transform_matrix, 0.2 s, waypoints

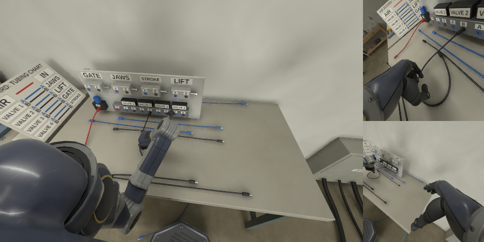R 377 -483 1270, 1 45 -89, 82 51 26, 96, tips 15 -12 123, 21 106 124, 4 106 125, -13 107 122, -28 104 102. L 390 326 914, 11 2 -99, 15 -99 0, 9, tips 17 -30 106, 18 -64 107, 6 -43 74, -10 -40 66, -22 -40 60. Base. Head 25 48. Camera 104 31 1513, 61 28 -74, 42 -91 0
right matrix: -0.573 0.819 0.008 0.377 0.735 0.510 0.446 -0.483 0.361 0.261 -0.895 1.270; gripper: 0.096; thumb: 0.015 -0.012 0.123; index: 0.021 0.106 0.124; middle: 0.004 0.106 0.125; ring: -0.013 0.107 0.122; little: -0.028 0.104 0.102
left matrix: 0.983 0.148 0.107 0.390 0.147 -0.989 0.019 0.326 0.108 -0.003 -0.994 0.914; gripper: 0.009; thumb: 0.017 -0.030 0.106; index: 0.018 -0.064 0.107; middle: 0.006 -0.043 0.074; ring: -0.010 -0.040 0.066; little: -0.022 -0.040 0.060
base: 0.000 0.000 0.000
head: 0.437 0.837

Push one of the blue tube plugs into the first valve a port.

right matrix: -0.574 0.819 0.008 0.377 0.736 0.511 0.445 -0.483 0.360 0.261 -0.895 1.270
left matrix: 0.985 0.144 0.093 0.389 0.143 -0.990 0.014 0.314 0.094 0.000 -0.996 0.913; index: 0.018 -0.063 0.107
